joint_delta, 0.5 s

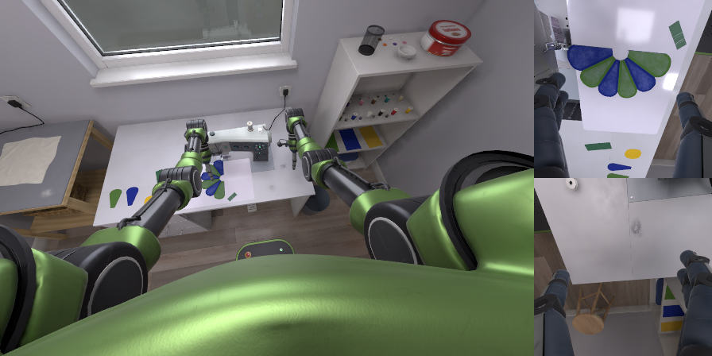R joints 0 39 37 0 -116 0, 600 -221 945, 0 0 -100, 100 0 0, 126, tips 0 -75 146, 12 74 147, -12 74 147. L joints 0 39 37 0 -116 0, 600 221 944, 0 0 -100, -100 0 0, 126, tips 0 75 145, 12 -74 147, -12 -74 147. Torso joints 816. Camera 96 -9 1799, 41 -6 -91, -15 -99 0

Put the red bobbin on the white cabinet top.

R508500500541501561475t500516499i500484499m500484499 L500501497500501500500
